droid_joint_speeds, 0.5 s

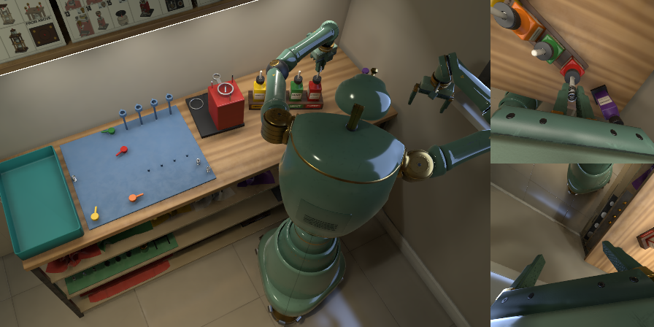R joints 125 57 -94 114 -112 127 -166, 397 -261 1186, 0 0 -100, 0 100 0, 110. L joints 85 20 -65 61 117 -129 -45, 604 181 1035, 0 0 -100, 80 -60 0, 15. Torso joints 353. Base. Camera -908 78 2451, 53 15 -83, 32 -95 4

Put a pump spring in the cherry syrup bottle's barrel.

[0.00, 0.00, 0.00, -0.01, 0.00, 0.00, 0.00, 0.00, -0.03, -0.01, 0.01, -0.02, -0.05, 0.03, -0.04, 1.00, 0.000, 0.000, 0.000, 0.000]
